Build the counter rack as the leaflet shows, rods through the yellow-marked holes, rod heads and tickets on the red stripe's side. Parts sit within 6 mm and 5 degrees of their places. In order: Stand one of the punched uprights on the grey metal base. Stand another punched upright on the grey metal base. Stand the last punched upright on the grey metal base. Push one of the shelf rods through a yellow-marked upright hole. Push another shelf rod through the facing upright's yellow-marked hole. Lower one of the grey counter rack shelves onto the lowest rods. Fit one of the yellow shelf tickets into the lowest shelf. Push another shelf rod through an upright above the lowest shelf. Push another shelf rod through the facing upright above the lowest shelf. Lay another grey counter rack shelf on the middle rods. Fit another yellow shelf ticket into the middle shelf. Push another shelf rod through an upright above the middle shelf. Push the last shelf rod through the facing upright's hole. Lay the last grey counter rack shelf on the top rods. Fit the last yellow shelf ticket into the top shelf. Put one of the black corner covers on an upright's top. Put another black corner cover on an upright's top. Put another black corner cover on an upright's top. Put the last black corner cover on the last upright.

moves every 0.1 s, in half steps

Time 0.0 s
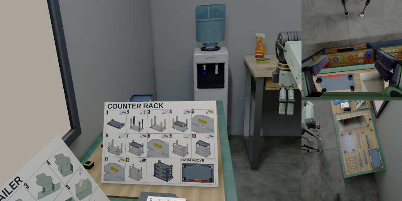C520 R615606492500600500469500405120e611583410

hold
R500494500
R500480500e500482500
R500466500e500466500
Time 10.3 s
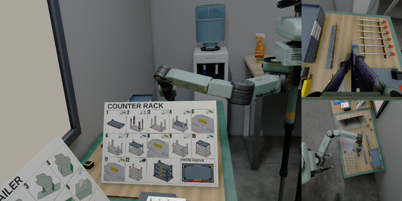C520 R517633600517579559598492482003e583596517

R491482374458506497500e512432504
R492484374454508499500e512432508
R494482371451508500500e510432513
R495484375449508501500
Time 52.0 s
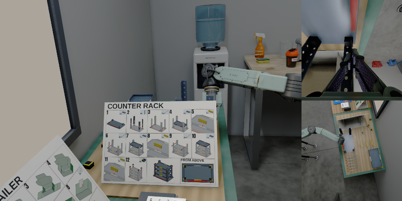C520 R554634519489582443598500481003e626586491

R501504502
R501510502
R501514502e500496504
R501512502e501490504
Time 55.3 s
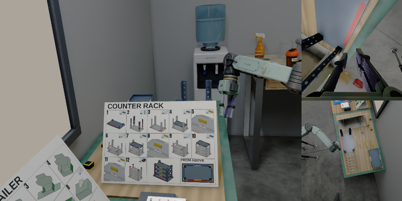C520 R576629544473587460587540529024e628578486

R554506591540452546500
R542510599543454547500
R533512603543456547500e495514536
R521516601547462548500
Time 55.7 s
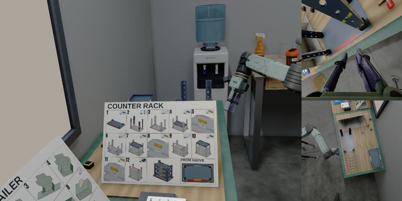C520 R584632566452584475553550568024e628579491

R512520599552470548500
R497526585554480547500
R485530575557490550500
R477534572558496552500
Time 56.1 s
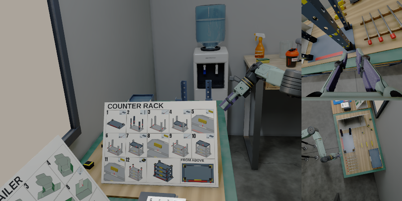C520 R583637582429570495528535589024e626584495

R474534569557498550500
R478532563551500546500
R482528552544500540500e495548526
R488518535531500529500e500526526
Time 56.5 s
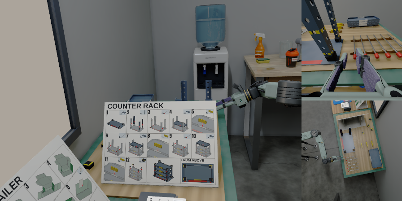C520 R578644597408537516519505598024e625595500

R493510520517500517500e502508521
R494504507507500508500e501500508
R496502501503502503500e501496502
hold
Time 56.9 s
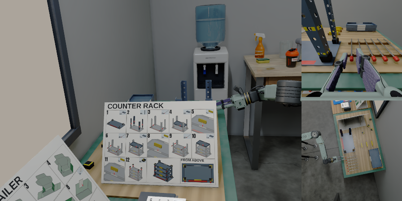C520 R577644599407531518519500598024e625596503

hold
hold
R490512502500500500503e502490506
R482522503e505486517
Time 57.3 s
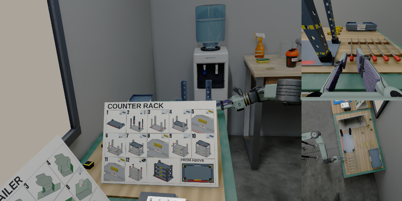C520 R576646599407530519519500598027e625595503

R479524502e503494514
R484520502499500498496
R488518503
R490512502500500500500
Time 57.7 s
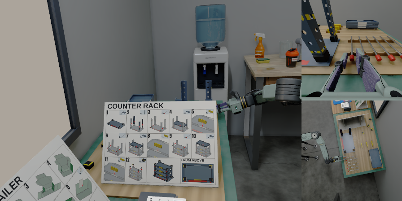C520 R573651600407531518519500598023e625595505

R494508500
R496506501
hold
hold
R499500498500500500477
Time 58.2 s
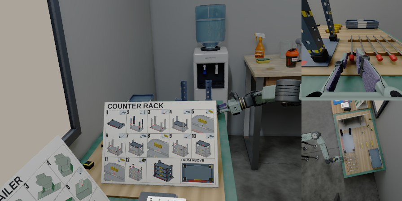C520 R572651600407531518519500598023e625596506

hold
hold
hold
hold
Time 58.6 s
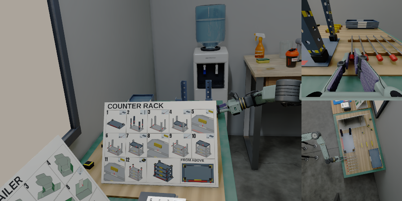C520 R572651600407531518519500598013e625596506

hold
hold
hold
R511478496
R523458488499500498500
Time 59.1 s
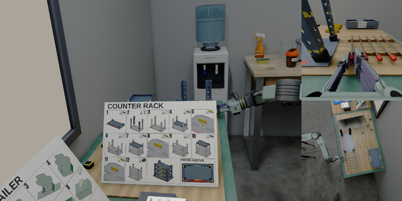C520 R573650599407531518519500598013e625595505

R547458477499502496500
R568474464496502495500e501468471
R588486452497502497500e502466467
R599494441495502498500e502472467
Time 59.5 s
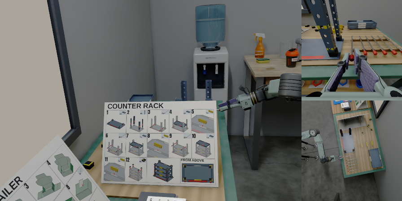C520 R587643592408534520521501598013e626588498

R608492437496504500500e503478471
R608492435496502501500e503482480
R595494436499500503500e504486488
R579498440500498504500e500494496
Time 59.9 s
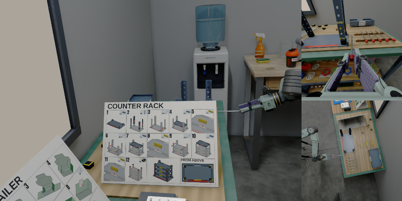C520 R609642578408534521524503597013e626583493

R545508445501494504500e502490499
R510516455505492502500e506480500
R493516471505492502500e503486497
R487510484504494500500
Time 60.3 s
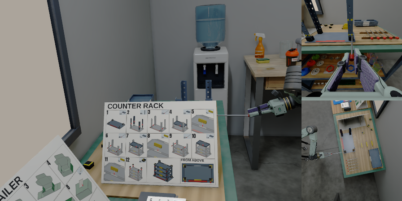C520 R614644568407531519520501598013e627581492

R491506493
hold
hold
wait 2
R498498501
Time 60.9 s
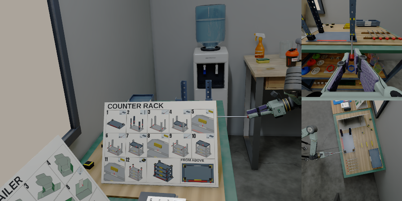C520 R613645567407531517518500598013e627581491

R493498503501500502500
R488498503501500504500
R488498503
R490498502
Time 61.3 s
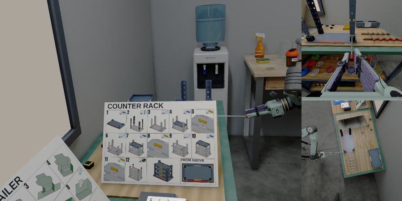C520 R611645568406530518518500598013e627581491

R490500502
R488500503
R488500503
R494500500
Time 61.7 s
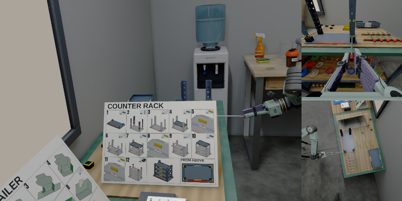C520 R609645569406530518518500598013e627581490

hold
hold
R472500505
R444500510
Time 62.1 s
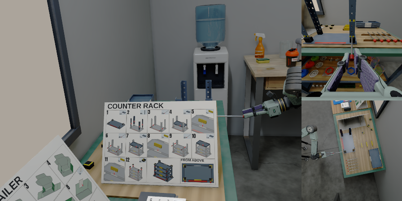C520 R606645569406530517518500598013e627581489

R430500513e501492482
R426500515e503490486
R426500515e502496488
R424500515e499500487
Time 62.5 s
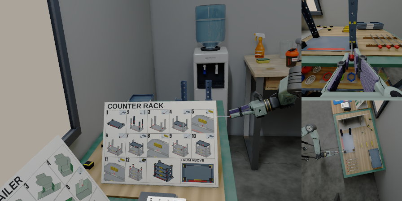C520 R590645572406530517518500598013e627580486

R431500515e499504496
R441500513
R457500511
R471500507
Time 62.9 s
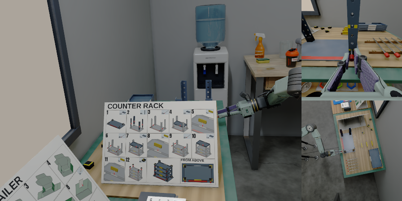C520 R577645574406530517518500598013e627581486

R486500503
hold
hold
hold
hold
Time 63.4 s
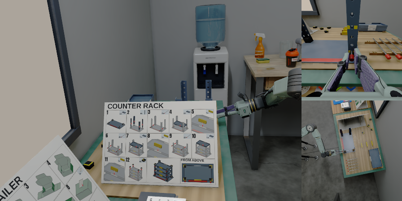C520 R575645575406530518518500598013e627582486

R496500501
R492500501
R490500502
R490500502
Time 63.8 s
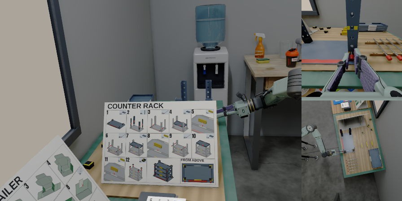C520 R574645575406530518518500598013e627582486

R490500502
R488500503
R488500503
R490500502
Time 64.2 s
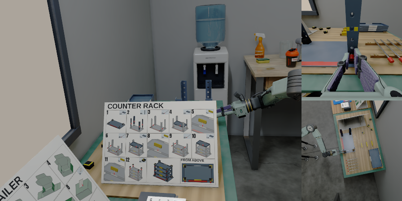C520 R571645576406530518518500598013e626583486

hold
R498500501
hold
hold
hold
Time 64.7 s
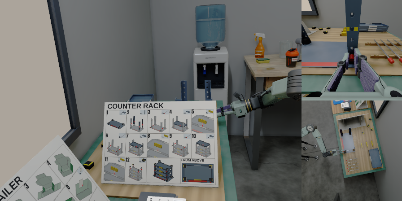C520 R571645576406530518518500598013e626583486

R500500500500500500515
R500500500500500500509
hold
hold
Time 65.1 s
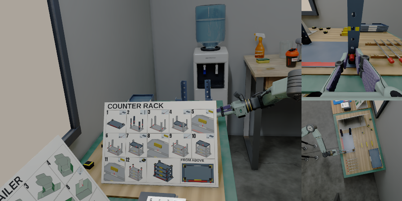C520 R571645576406530518518500598022e626583486

hold
hold
R511496500
R532490500497500499500e505480502
R549484508496500500505e507476517
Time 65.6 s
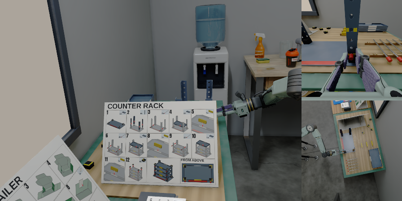C520 R574644576406530518519500598022e627581486

R556478527493500499500
R549482552494498496500
R538484578498496494500
R515496591501496493497e503518583
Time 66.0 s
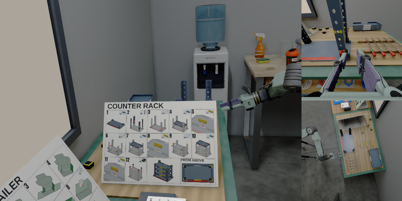C520 R584640584407532516518503598027e628580497

R493508595502498495500e504526580
R479514586504500499500e504532569
R476520568504504500500
R478516548
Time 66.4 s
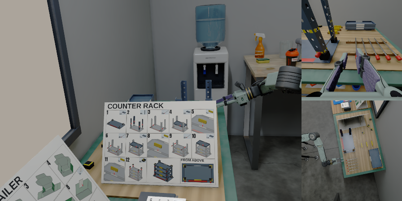C520 R581642605408535516517501599024e628586512

R485510527
R493504514500504500500
hold
R497500499
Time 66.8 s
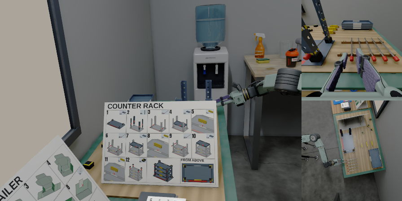C520 R579644609408535517519501598024e629588515

hold
hold
hold
R493512503501500502503
R484524504
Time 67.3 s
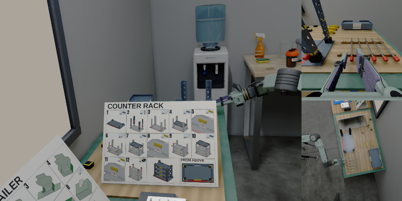C520 R578645609408534518519500598024e629589515

R483528505
R484526504502500499496
R488520503
R493514503
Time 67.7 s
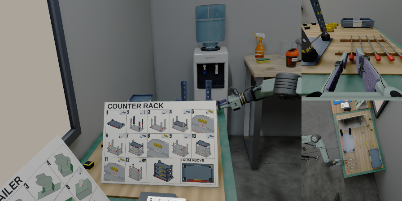C520 R575650610408534518519500598023e628593516

R494510502
R496506501
hold
hold
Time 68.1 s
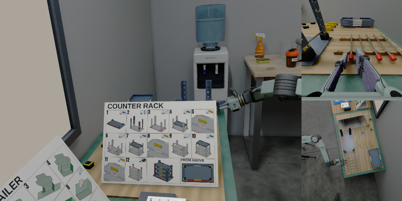C520 R574652610408534518519499598023e628594516

R497500499500500500477
hold
R500500500
hold
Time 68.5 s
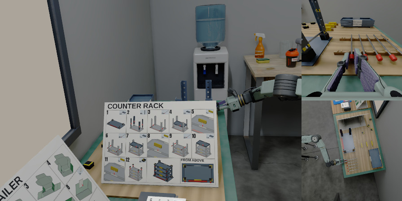C520 R574652610408534518519499598013e628594516

hold
R500500500
hold
hold
R507480495
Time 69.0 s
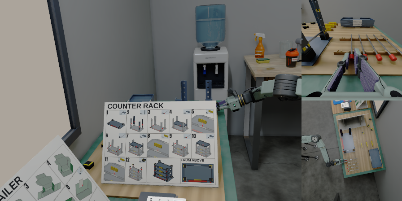C520 R574651610408534518519499598013e628594516

R515458490e503466490
R529448480
R540450467
R550460454
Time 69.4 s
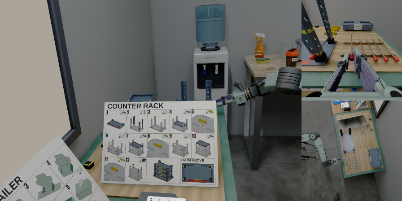C520 R580642605408534518519499598013e628586511

R555468450
R545478461
R529484475
R513494488
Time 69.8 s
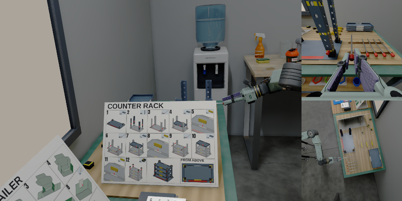C520 R590636597408534518519499598013e628581504

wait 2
R500500500
hold
B499497500
B498490500
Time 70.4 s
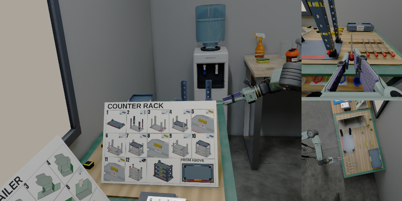C520 R590636597408534518519499598013e628580504

B496483500
B494477500
B492472499
B491468499
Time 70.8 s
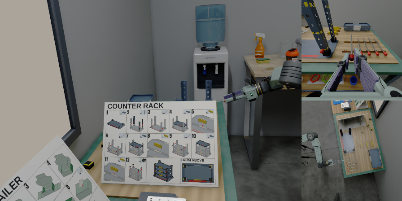C520 R594636604408534518519499598013e633580513

B491464500
B491461500
B490460500
B490460499
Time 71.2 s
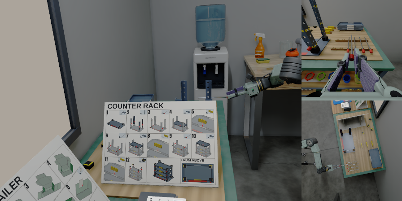C520 R601636619408534518519499598013e640580529

B490461499
B491464500
B491466500
B492471500
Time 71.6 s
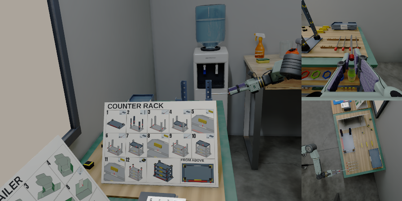C520 R608636635408534518519499598013e647580544

B494477500
B496483500
B497489500
hold
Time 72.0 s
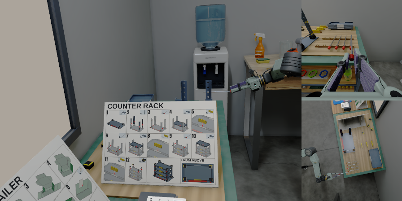C520 R613636645408534518519500598013e651580552

hold
hold
hold
hold
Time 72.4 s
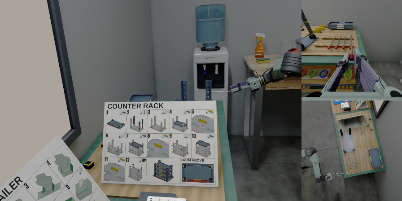C520 R613636644408534518519499598013e651580552

hold
hold
R500478461503504497500
R500458420504508494500
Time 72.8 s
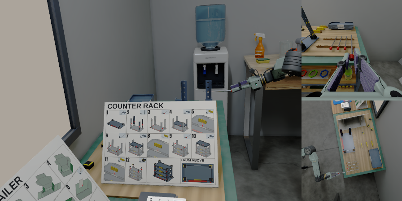C520 R613635642408535520520499598013e651579548

R499444395505510491500e505476356
R500440388504510490500e511502334
R498440387505510491500e526510334
R498440387506510493500e547504337
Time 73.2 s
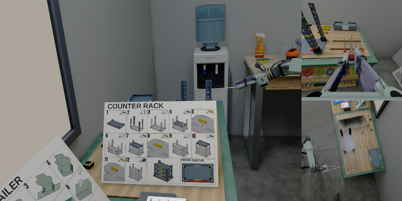C520 R613622618413540528528493596013e654576514

R500440386505510491500e557524341
R501442383505508491500e573526348
R503444384505504491500e587508368
R510448384505500491500e598500385
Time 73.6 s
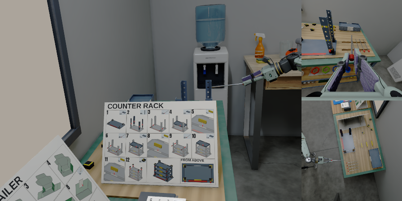C520 R614608590418545535533487594013e670579482

R516456384503492492500e599498402
R517466377503486490500e601504414
R510490380500486494500e597518425
R498516389497488499500e587532437
